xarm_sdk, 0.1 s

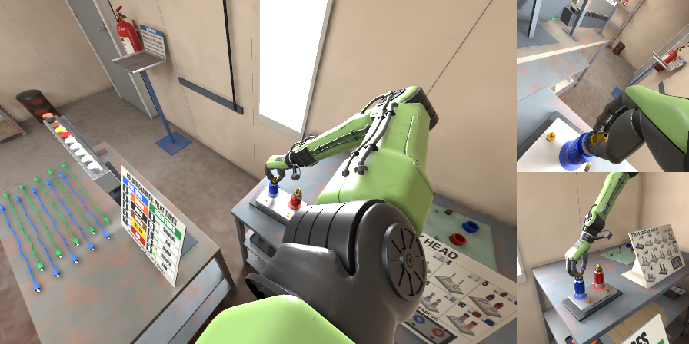R 363 -510 986, 2 -5 -100, 99 13 2, 13, tips 14 31 124, 24 57 126, 6 59 125, -10 41 59. Base. Head -52 50. Camera 97 -61 1641, 39 -51 -77, -79 -61 0
arm.set_servo_cartesian([362.6, -509.7, 986.5, 179.0, 3.2, 97.1])
arm.set_gripper_position(113)
arm.move_thumb(14.1, 30.5, 124.3)
arm.move_index(24.4, 57.0, 125.5)
arm.move_middle(6.5, 59.5, 125.4)
arm.move_ring(-9.8, 41.1, 58.9)
base.move(0.0, 0.0, 0.0)
head.move(-52.1, 50.0)

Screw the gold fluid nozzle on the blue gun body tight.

arm.set_servo_cartesian([363.0, -510.1, 985.6, 179.6, 0.7, 89.8])
arm.set_gripper_position(3)
arm.move_thumb(16.1, 39.5, 121.8)
arm.move_index(23.0, 51.5, 123.7)
arm.move_middle(6.3, 53.6, 122.7)
arm.move_ring(-9.8, 41.5, 57.9)
base.move(0.1, 0.1, 0.0)
